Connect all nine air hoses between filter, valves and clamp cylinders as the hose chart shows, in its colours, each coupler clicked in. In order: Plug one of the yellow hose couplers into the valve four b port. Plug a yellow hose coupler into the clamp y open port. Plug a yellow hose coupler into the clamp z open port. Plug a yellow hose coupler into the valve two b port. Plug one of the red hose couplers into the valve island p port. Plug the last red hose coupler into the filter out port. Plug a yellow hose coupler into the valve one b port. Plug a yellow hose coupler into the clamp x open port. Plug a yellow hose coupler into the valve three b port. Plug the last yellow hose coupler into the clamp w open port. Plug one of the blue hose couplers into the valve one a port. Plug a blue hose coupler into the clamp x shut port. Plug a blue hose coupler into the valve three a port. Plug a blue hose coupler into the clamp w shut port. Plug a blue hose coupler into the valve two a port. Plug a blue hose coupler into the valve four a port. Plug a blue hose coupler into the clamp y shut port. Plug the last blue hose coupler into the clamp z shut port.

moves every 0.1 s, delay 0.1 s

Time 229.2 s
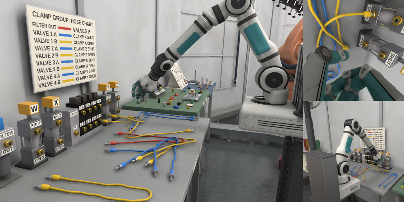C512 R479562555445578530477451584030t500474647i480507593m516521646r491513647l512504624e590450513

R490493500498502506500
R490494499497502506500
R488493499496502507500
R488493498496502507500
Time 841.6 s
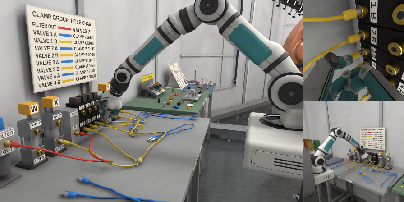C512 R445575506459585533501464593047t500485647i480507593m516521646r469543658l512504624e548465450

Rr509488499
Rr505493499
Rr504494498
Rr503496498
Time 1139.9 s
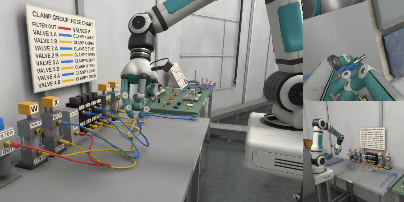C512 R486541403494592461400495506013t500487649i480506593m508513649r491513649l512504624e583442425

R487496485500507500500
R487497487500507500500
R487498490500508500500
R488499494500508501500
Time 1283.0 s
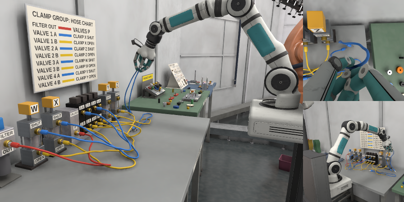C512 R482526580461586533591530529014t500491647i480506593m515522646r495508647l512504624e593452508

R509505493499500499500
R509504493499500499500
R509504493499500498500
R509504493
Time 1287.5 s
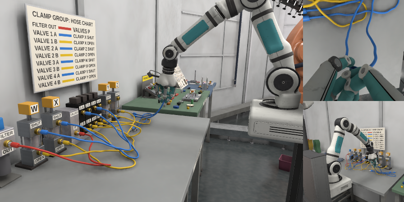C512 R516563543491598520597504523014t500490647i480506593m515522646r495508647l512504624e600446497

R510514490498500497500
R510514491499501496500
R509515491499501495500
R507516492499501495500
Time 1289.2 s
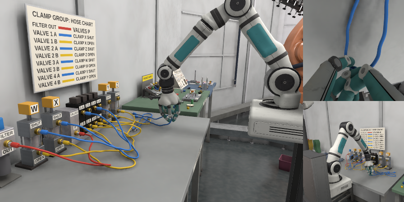C512 R524585533515598515596482519015t500490647i480506593m515522646r495508647l512504624e586454499

R503503499
R504505498500500499500
R504506498
R503507498
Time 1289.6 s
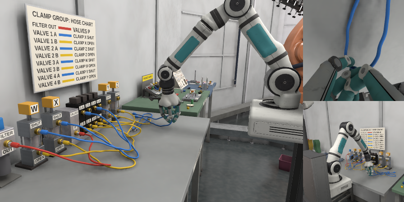C512 R525586532516597516596481519015t500490647i480506593m515522646r495508647l512504624e585454499

R503507498
R503507498499500499500
R503506498
R503506499500500500500
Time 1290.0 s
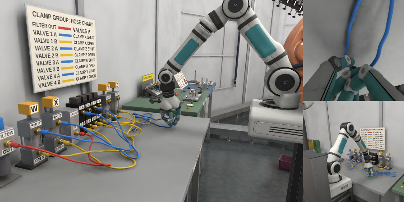C512 R526590531517597515596480519015t500490647i480506593m515522646r495508647l512504624e583456500

R503505499
R502503500
hold
hold
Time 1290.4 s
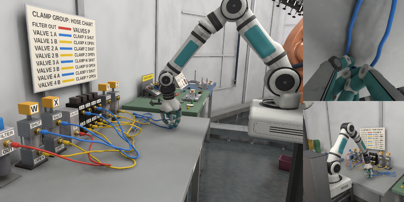C512 R527592531517597515596480519015t500490647i480506593m515522646r495509647l512504624e582456500

hold
Rt500493500r495505500
hold
Rt500495499
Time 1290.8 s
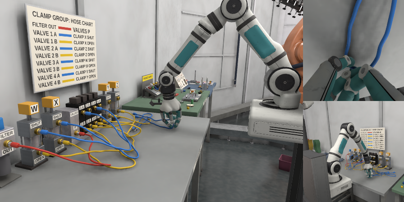C512 R527592531517597515596480519016t500490647i480506593m515522646r494510648l512504624e582456500

Rt500500498r500501499
hold
hold
hold
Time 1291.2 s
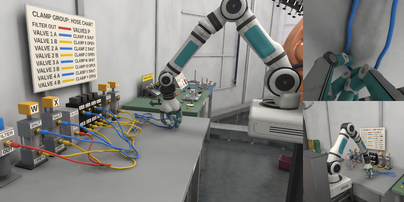C512 R527592531517597515596480519022t500486645i480506593m515522646r490513647l512504624e582456500

Rt500499501
Rt500497502
hold
hold
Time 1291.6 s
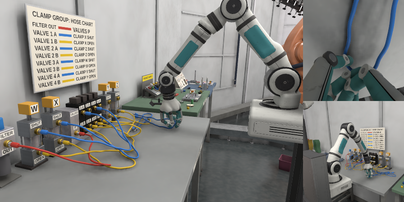C512 R527592531517597515596480519023t500484646i480506593m515522646r490513647l512504624e582456500

R501499500
hold
R501497500
R500495499
R500493497
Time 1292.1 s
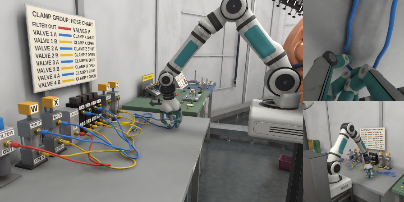C512 R526591531517597515596480519023t500484646i480506593m515522646r490513647l512504624e583456500

R499491497
R499490497
R499489497
R499489497
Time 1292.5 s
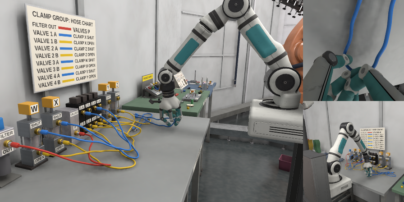C512 R526588529517597515596480519023t500484646i480506593m515522646r490513647l512504624e584454498

R498489498
R497487499
R495486500
R495485500
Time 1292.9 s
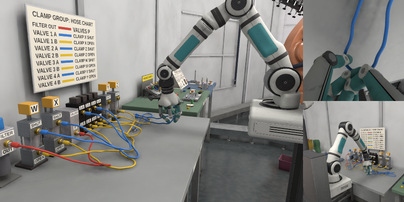C512 R524583528517597515596481519023t500484646i480506593m515522646r490513647l512504624e586453497

R495486501
R496489501
R498492501
hold
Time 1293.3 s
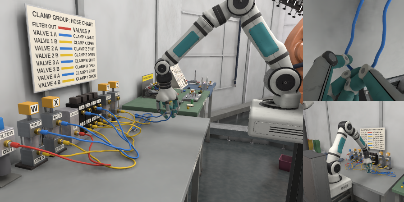C512 R521578528517597515596480519023t500484646i480506593m515522646r490513647l512504624e587452497

R501498500
hold
hold
R502503501
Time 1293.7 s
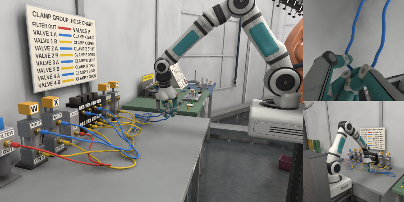C512 R521577528517597515596480519023t500484646i480506593m515522646r490513647l512504624e587452497

R504508501
R505512501
R505513501
R506514500
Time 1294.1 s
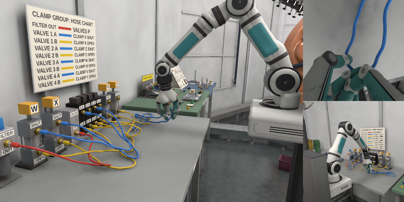C512 R523582528517597515596480519023t500484646i480506593m515522646r490513647l512504624e586453497

R506514500
R505512500
R504509500
R503505500
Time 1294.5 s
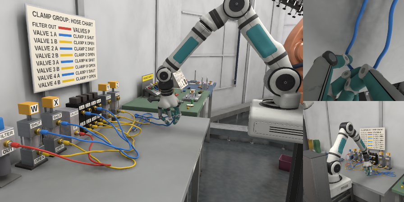C512 R524588528517597515596480519023t500484646i480506593m515522646r490513647l512504624e583455498

R502501501
hold
hold
Rm507508500
Rm508510502
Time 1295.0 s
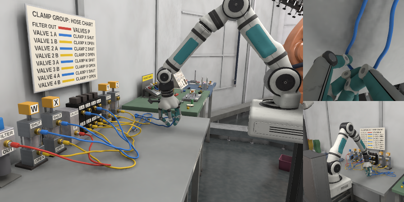C512 R524588528517597515596480519024t500484646i480506593m516523646r490513647l512504624e583455498

Rm512515504
Rm511516503
Rm511516502
Rm511516500
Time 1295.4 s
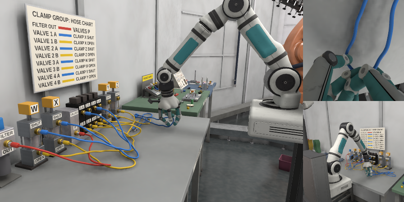C512 R524588528517597515596480519039t500484646i480506593m530541650r490513647l512504624e583455498

Rm511515499
Rm510513498
Rm509512497
Rm507509497
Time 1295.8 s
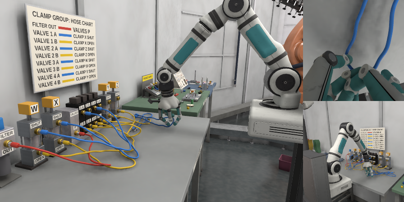C512 R524588528517597515596480519053t500484646i480506593m542557649r490513647l512504624e583455498

hold
hold
Rt500486500r495507500l492497510
Rl487496513
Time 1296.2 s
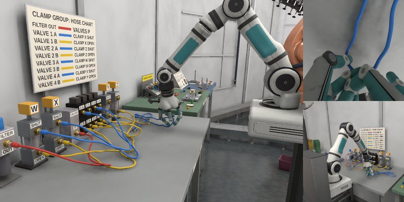C512 R524588528517597515596480519060t500481647i480506593m546563647r490514647l511503626e583455498

Rt500484500r495507500l487496512
Rr495507499l488496508
Rr494508500l488496506
Rt500499500r495507500l488496505
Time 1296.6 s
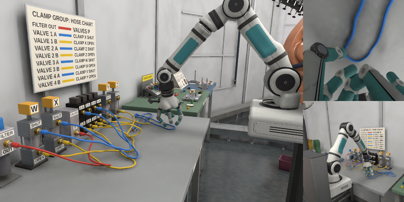C512 R524588528517597515596480519078t500465647i480506593m546563646r483523646l495498639e583455498

Rl488496505
Rl488496504
Rl487496504
Rl488496503
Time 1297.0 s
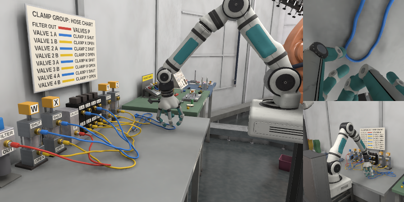C512 R524588528517597515596480519081t500465647i480506593m546563646r480527646l481494645e583455498

hold
hold
Rm489486502l508503501
Rm488484502l516505492
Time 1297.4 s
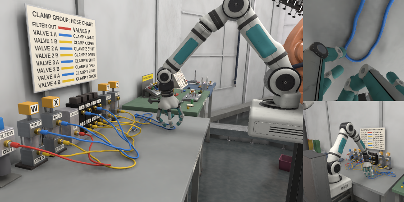C512 R524588528517597515596480519080t500465647i480506593m544561647r480527646l474492647e583455498

Rm488484501l516505492
Rm489484499l516505490
Rm489485498l514505491
Rm490486499l513504492
